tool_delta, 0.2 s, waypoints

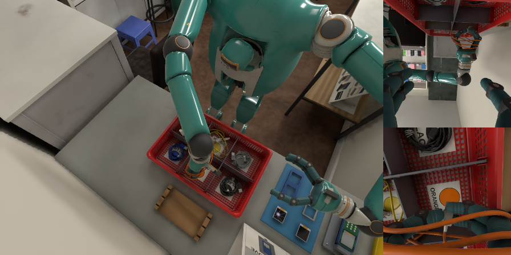R 23 743 200, 1 100 0, -64 1 -77, 6, tips 0 -13 129, 12 7 129, -12 13 132. L 275 601 138, -83 8 55, -55 -1 -83, 110, tips 0 64 146, 12 -63 147, -12 -63 147. Base. Camera 1620, -1 89 45, 100 1 0

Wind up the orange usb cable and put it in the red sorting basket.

R502498511499499535494t500504497i500500500m500494497 L500500500500500500499t500500500i500500500m500500500 B500500500
